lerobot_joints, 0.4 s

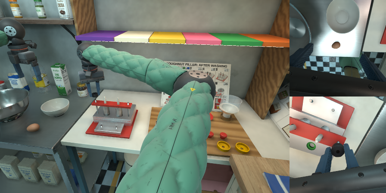R joints 94 10 -87 86 94 -94 -149, 772 176 181, 0 0 -100, -71 71 0, 29. L joints 96 71 -77 111 -82 106 -139, 674 459 270, 0 0 -100, 0 -100 0, 110. Torso joints 622. Base. Camera 202 -290 551, 83 28 -49, 32 -95 1
{"right_j1.pos": 94.4, "right_j2.pos": 10.5, "right_j3.pos": -86.6, "right_j4.pos": 86.5, "right_j5.pos": 93.8, "right_j6.pos": -94.3, "right_j7.pos": -148.6, "right_grip.pos": 26, "left_j1.pos": 95.6, "left_j2.pos": 70.8, "left_j3.pos": -76.8, "left_j4.pos": 111.0, "left_j5.pos": -82.0, "left_j6.pos": 106.3, "left_j7.pos": -138.5, "left_grip.pos": 100, "t1.pos": 622.2, "forward.pos": 0.0, "left.pos": 0.0, "turn_left.pos": 0.0}

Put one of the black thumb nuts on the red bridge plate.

{"right_j1.pos": 94.0, "right_j2.pos": 10.3, "right_j3.pos": -86.8, "right_j4.pos": 86.4, "right_j5.pos": 93.3, "right_j6.pos": -94.0, "right_j7.pos": -148.7, "right_grip.pos": 17, "left_j1.pos": 95.5, "left_j2.pos": 70.9, "left_j3.pos": -76.9, "left_j4.pos": 111.0, "left_j5.pos": -82.0, "left_j6.pos": 106.2, "left_j7.pos": -138.6, "left_grip.pos": 100, "t1.pos": 622.7, "forward.pos": 0.0, "left.pos": 0.0, "turn_left.pos": 0.0}
